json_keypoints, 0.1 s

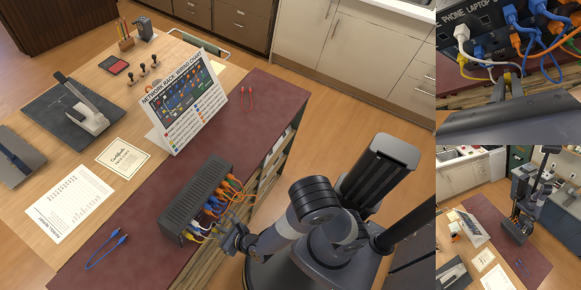R 258 -366 910, 0 -79 -61, -100 0 0, 15. Base. Camera 567 -151 2005, -47 -33 -82, -57 82 0
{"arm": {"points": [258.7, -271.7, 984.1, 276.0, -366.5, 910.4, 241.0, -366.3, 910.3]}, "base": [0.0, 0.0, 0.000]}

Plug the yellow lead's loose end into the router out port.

{"arm": {"points": [260.1, -273.0, 982.9, 270.4, -367.3, 908.7, 250.4, -367.2, 908.6]}, "base": [-0.1, 0.0, 0.000]}
